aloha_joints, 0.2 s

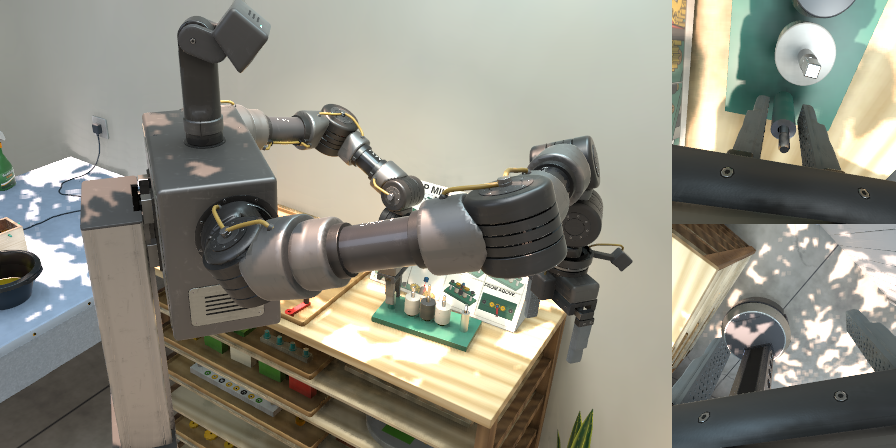R joints 120 42 -115 97 -84 21 141, 532 -353 373, 0 0 -100, 0 -100 0, 110. L joints 78 29 -111 88 -64 -9 103, 516 241 55, 0 0 -100, -72 -70 0, 28. Torso joints 902. Base. Camera -66 -1075 1029, 27 84 -47, 95 -30 2
[1.369, 0.503, -1.930, 1.530, -1.108, -0.159, 1.795, 0.26, 2.095, 0.731, -2.003, 1.691, -1.460, 0.373, 2.467, 1.00, 0.902, 0.000, 0.000, 0.000]

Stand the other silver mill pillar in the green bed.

[1.369, 0.504, -1.930, 1.531, -1.108, -0.160, 1.796, 0.28, 2.096, 0.732, -2.003, 1.692, -1.460, 0.373, 2.467, 1.00, 0.902, 0.000, 0.000, 0.000]
